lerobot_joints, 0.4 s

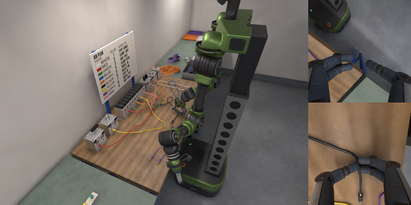R joints -70 -13 116 -38 -91 -110, 255 52 1, 0 0 -100, -100 8 0, 0, tips 0 -9 130, 12 6 131, -12 6 131. L joints 78 2 118 -34 -95 -148, 84 619 103, -14 -10 -98, -57 82 0, 26, tips 0 22 130, 12 -21 131, -12 -21 131. Torso joints 633. Base. Camera -22 1097 969, 34 -71 -62, -91 -41 -3
{"right_j1.pos": -69.7, "right_j2.pos": -12.6, "right_j3.pos": 116.1, "right_j4.pos": -38.4, "right_j5.pos": -90.6, "right_j6.pos": -110.4, "right_grip.pos": 0, "right_thumb_x.pos": 0.0, "right_thumb_y.pos": -8.8, "right_thumb_z.pos": 129.6, "right_index_x.pos": 11.5, "right_index_y.pos": 5.7, "right_index_z.pos": 131.2, "right_middle_x.pos": -11.5, "right_middle_y.pos": 5.7, "right_middle_z.pos": 131.4, "left_j1.pos": 78.2, "left_j2.pos": 2.5, "left_j3.pos": 118.0, "left_j4.pos": -34.1, "left_j5.pos": -94.8, "left_j6.pos": -147.9, "left_grip.pos": 21, "left_thumb_x.pos": 0.0, "left_thumb_y.pos": 21.8, "left_thumb_z.pos": 129.6, "left_index_x.pos": 11.5, "left_index_y.pos": -21.3, "left_index_z.pos": 130.9, "left_middle_x.pos": -11.5, "left_middle_y.pos": -21.2, "left_middle_z.pos": 130.6, "t1.pos": 633.1, "forward.pos": 0.0, "left.pos": 0.0, "turn_left.pos": 0.0}

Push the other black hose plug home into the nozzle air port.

{"right_j1.pos": -66.2, "right_j2.pos": -12.2, "right_j3.pos": 115.5, "right_j4.pos": -36.8, "right_j5.pos": -86.9, "right_j6.pos": -115.2, "right_grip.pos": 0, "right_thumb_x.pos": 0.0, "right_thumb_y.pos": -3.4, "right_thumb_z.pos": 127.0, "right_index_x.pos": 11.5, "right_index_y.pos": 1.5, "right_index_z.pos": 129.0, "right_middle_x.pos": -11.5, "right_middle_y.pos": 1.6, "right_middle_z.pos": 129.2, "left_j1.pos": 78.1, "left_j2.pos": 2.5, "left_j3.pos": 118.0, "left_j4.pos": -34.2, "left_j5.pos": -94.8, "left_j6.pos": -147.9, "left_grip.pos": 21, "left_thumb_x.pos": 0.0, "left_thumb_y.pos": 21.7, "left_thumb_z.pos": 129.6, "left_index_x.pos": 11.5, "left_index_y.pos": -21.2, "left_index_z.pos": 131.0, "left_middle_x.pos": -11.5, "left_middle_y.pos": -21.6, "left_middle_z.pos": 130.8, "t1.pos": 633.0, "forward.pos": 0.0, "left.pos": -0.1, "turn_left.pos": 0.0}
